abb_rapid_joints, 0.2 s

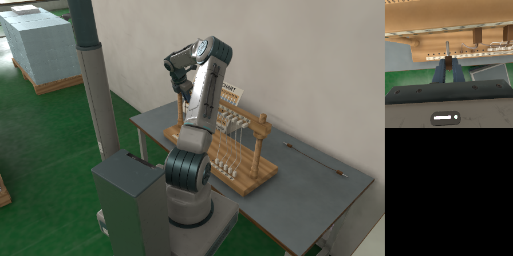R joints -14 48 46 85 -59 63 -87, 563 373 334, 33 -9 -94, -25 -97 0, 13. Torso joints 609. Base. Camera -421 -365 977, 68 49 -55, 58 -81 0
MoveAbsJ [-14.0,48.0,46.3,84.6,-59.4,62.6,-87.3], vmax, fine, tool0;
g_MoveTo 13.0;
Set_torso [608.7];
Set_base [0.0,0.0,0.0];

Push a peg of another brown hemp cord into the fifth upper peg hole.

MoveAbsJ [-14.0,48.1,46.3,84.3,-59.4,62.7,-87.6], vmax, fine, tool0;
g_MoveTo 0.0;
Set_base [-0.1,0.0,0.0];
